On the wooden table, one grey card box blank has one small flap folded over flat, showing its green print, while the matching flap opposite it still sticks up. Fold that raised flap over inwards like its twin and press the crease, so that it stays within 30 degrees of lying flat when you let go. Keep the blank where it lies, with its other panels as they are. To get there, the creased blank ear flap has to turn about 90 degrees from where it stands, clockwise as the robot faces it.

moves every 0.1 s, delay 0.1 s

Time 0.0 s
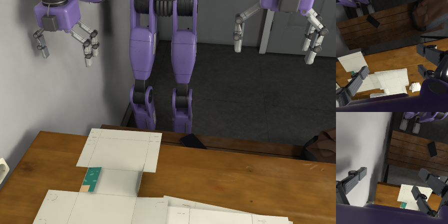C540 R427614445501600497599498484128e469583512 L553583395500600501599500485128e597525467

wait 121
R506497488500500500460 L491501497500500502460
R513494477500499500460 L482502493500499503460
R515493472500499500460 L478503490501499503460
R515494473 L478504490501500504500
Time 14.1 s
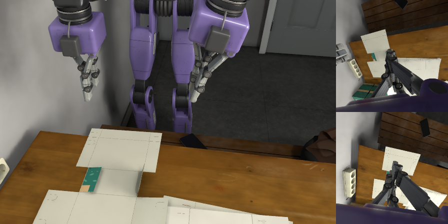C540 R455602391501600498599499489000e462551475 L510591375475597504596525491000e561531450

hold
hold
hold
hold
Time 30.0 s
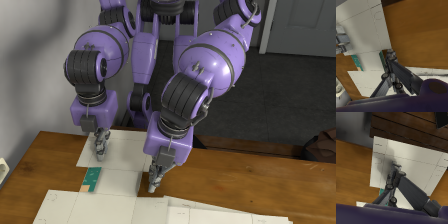C540 R455649389502600497599497489000e460603473 L490646363474596504596526491000e542581438

hold
hold
hold
hold
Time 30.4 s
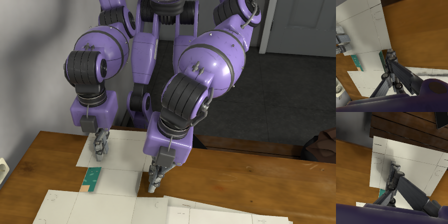C540 R455649389502600497599497489000e460603473 L490646363474596504596526491000e542581438

hold
hold
R499504500
hold
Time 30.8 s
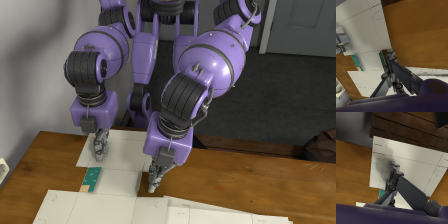C540 R455649389502600497599497489000e460603473 L490646363474596504596526491000e542581438

R499505500
hold
hold
R499504501500499500500
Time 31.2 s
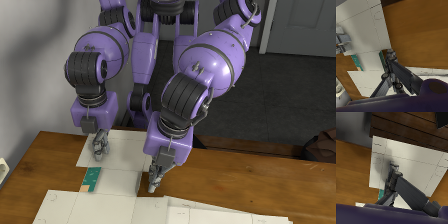C540 R455649389502600497599498489000e460603473 L490646363474596504596526491000e542581438

hold
R499504500
R499505500
hold
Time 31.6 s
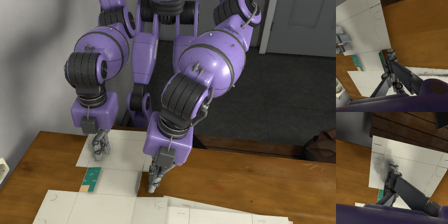C540 R455650389502600497599498490000e460603473 L490646363474596504596526491000e542581438

hold
hold
R499505500
hold
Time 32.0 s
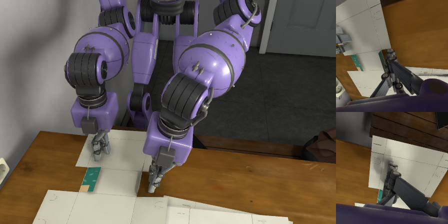C540 R455650389502600497599498490000e460603473 L490646363474596504596526491000e542581438

hold
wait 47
L497501499
L495502500
L493502500
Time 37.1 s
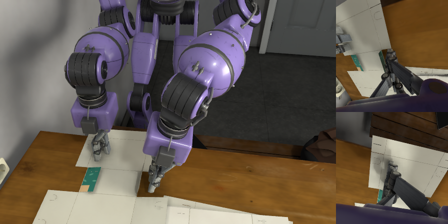C540 R455650389502600497599498490000e460603473 L489646363474596504596526491000e541581437

R499505501 L494501500
L494501500
L495502501
L494501501
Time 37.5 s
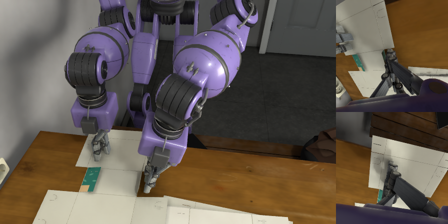C540 R455650389502600497599498490000e460603473 L486646363474596504596526491000e540581437

L495500500
L495499500
L495499501
L494499500
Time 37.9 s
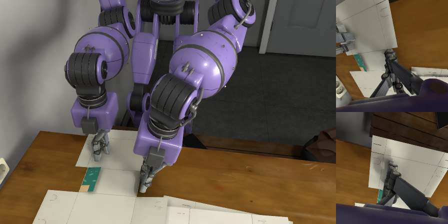C540 R455650389502600497599498490000e460603473 L484646363474596504596526491000e538581437

L493500500
L493501500
L494502500
L495503500
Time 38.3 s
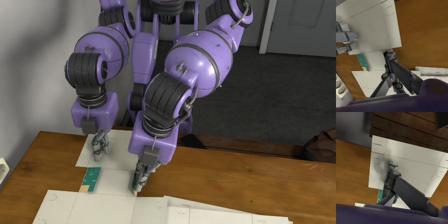C540 R455650389502600497599498490000e460603473 L481646364474596504596526491000e536581437

L495503500
L495503500
L496504500
L497505500
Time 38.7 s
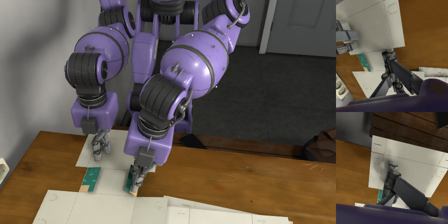C540 R455650389502600497599498490000e460603473 L479647364474596504596526491000e534581437

L498505500
L499504500
L500503500
hold
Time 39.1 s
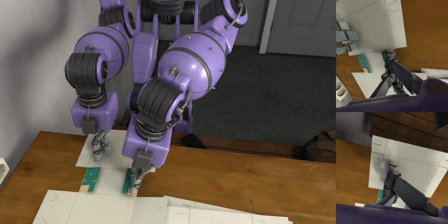C540 R455650389502600497599498490000e460603473 L479649364474596504596526491000e533581437

hold
hold
hold
hold
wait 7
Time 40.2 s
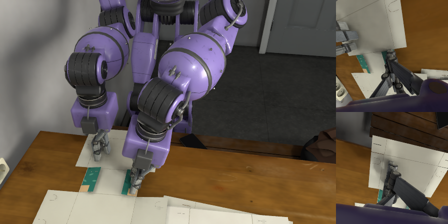C540 R455650389502600497599498490000e460603473 L479649364474596504596526491000e534581437

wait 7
L501501499
L503501499
L503500499
hold
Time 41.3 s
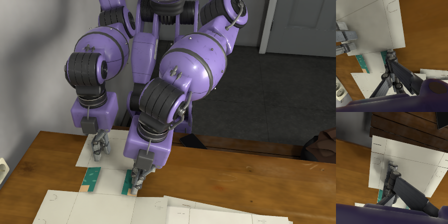C540 R455650389502600497599498490000e460603473 L480649364474596504596526491000e534581437

hold
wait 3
L500502500
L500504500
L500507500
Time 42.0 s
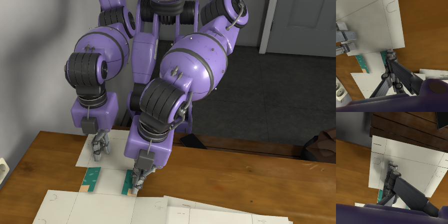C540 R455650389502600497599498490000e460603473 L480649364474596504596526491000e534581437

L500508500
R499506500 L500509500
hold
L501509500
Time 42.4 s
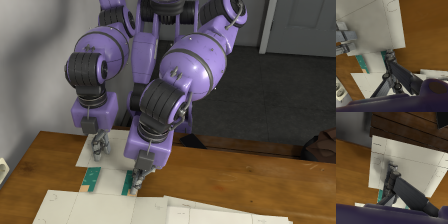C540 R455650389502600497599498490000e460603473 L479649364473596504596527491000e533581437

hold
hold
L501510500
hold
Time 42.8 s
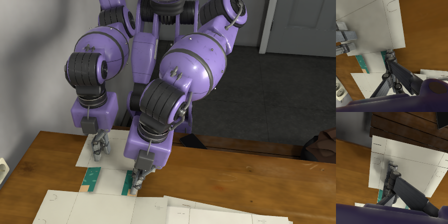C540 R455650389502600497599498490000e460603473 L479649364473596504596527491000e533581437

hold
L502509499
hold
hold
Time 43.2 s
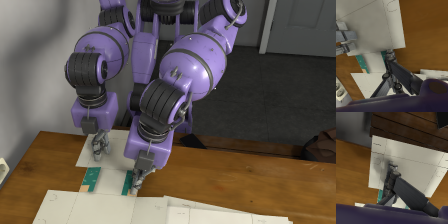C540 R455650389502600497599498490000e460603473 L479649364473596504596527491000e533581437

hold
hold
hold
hold
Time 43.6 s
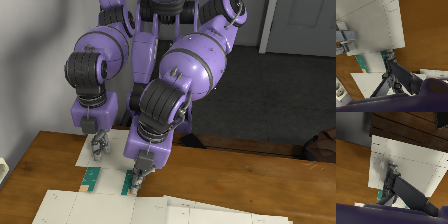C540 R455650389502600497599498490000e460603473 L479649364473596504596527491000e533581437

hold
hold
hold
L501510500
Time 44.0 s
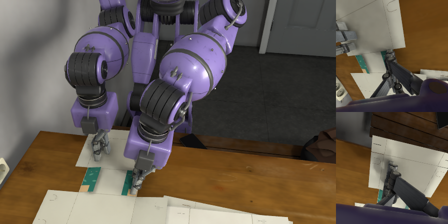C540 R455650389502600497599498490000e460603473 L479649364473596504596527491000e533581437

hold
hold
L501500499
L502497500
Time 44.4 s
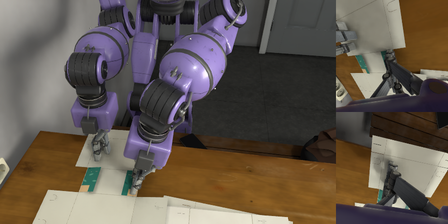C540 R455650389502600497599498490000e460603473 L480649364474596504596526491000e534581437

L504490501
L508483502
L510478501
L509480500
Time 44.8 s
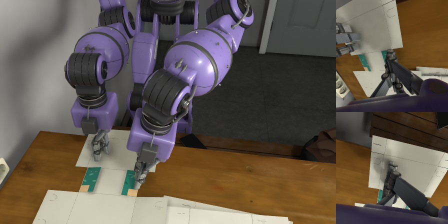C540 R455650389502600497599498490000e460603473 L483642365474597503596526491000e539582438

L505489500
L501498500
L499501500
R499505501
hold
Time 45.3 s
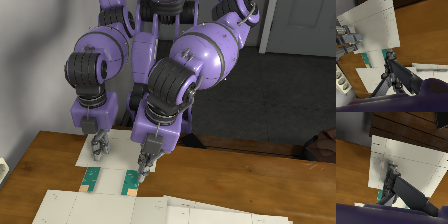C540 R455650389502600497599498490000e460603473 L484639365474596504596526491000e541581437

hold
R499506500
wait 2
L500502499
hold
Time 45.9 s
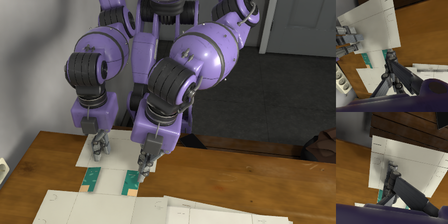C540 R455650389502600497599498490000e460603473 L484639365474596504596526491000e541581437

L499501499
hold
hold
hold
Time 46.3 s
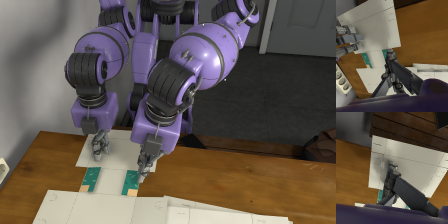C540 R455650389502600497599498490000e460603473 L484639365474596504596526491000e541581437

hold
hold
hold
hold
hold
hold
hold
hold
hold
hold
hold
L500501499
hold
hold
hold
hold
hold
hold
hold
hold
hold
hold
R499505501
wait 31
R499499501 L508494503
R500492501 L517488506
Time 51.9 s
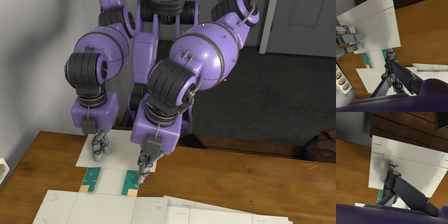C540 R455650389502600497599498490000e460603473 L485638365474597504596526491000e543581438

R501485500 L521486507
R501482500499500500540 L519486508500501500540
R498483501497500501540 L518486507501500500540
R497484503495500501540 L518486506501500500540
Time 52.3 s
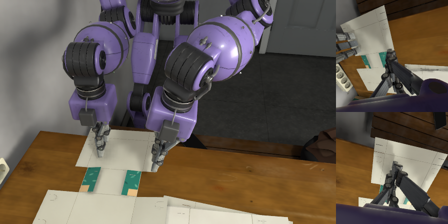C540 R455642389502600495599498490000e461603473 L494632368474597503596526491000e552582440

R497485504494500501540 L519487506501500500540
R498485504494500501540 L520487506500500500540
R498485504494501501540 L520486506500500500540
R498485504494501501540 L519486506501500500540
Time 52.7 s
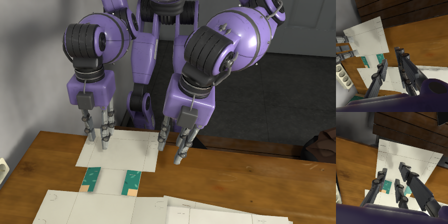C540 R454635391500599485599498490050e462607478 L502626371474597503596526491048e561582442

R498485504494500501540 L519485507501500500540
R498484504494500501540 L520486508500501500540
R498483504493500501540 L520486507500501500540
R498483504493500501527 L519487507501500500528
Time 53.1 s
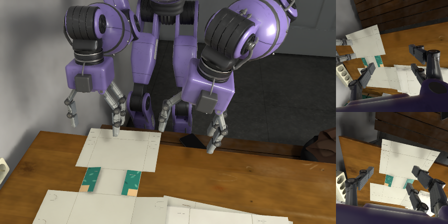C540 R453628393499597474599498490119e463609482 L511619374474597503596526490117e568581444

R496484504494500501500 L518487506
R495487503495500501500 L517487505
R497492502497500500500 L511491503
R499497500499500500500
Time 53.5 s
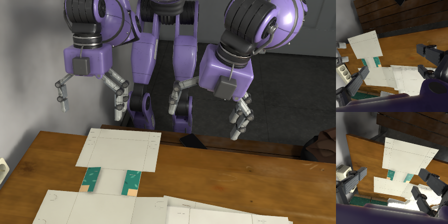C540 R452622395498594467599498490127e464611484 L518613377474596504596526491128e574580445

hold
hold
hold
hold
